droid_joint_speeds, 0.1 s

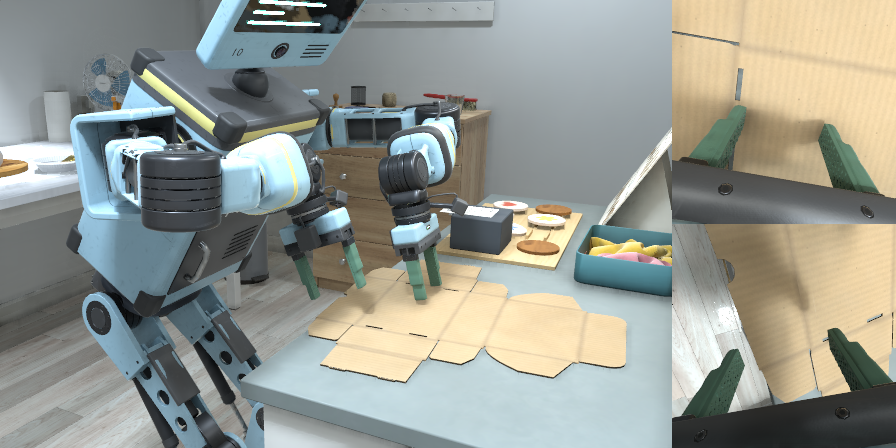R joints 126 42 -96 143 69 -88 8, 391 -140 50, 37 3 -93, 93 6 37, 80. L joints 125 15 -99 102 -103 81 -90, 501 6 21, 26 0 -97, 1 -100 0, 70. Torso joints 355. Base. Camera 876 -1068 447, -45 85 -27, 89 47 1

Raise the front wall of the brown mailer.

[-0.11, 0.07, -0.09, 0.07, -0.28, 0.07, -0.03, 0.27, -0.01, -0.06, 0.01, -0.16, 0.02, 0.02, 0.05, 0.36, 0.000, 0.000, 0.000, 0.00]
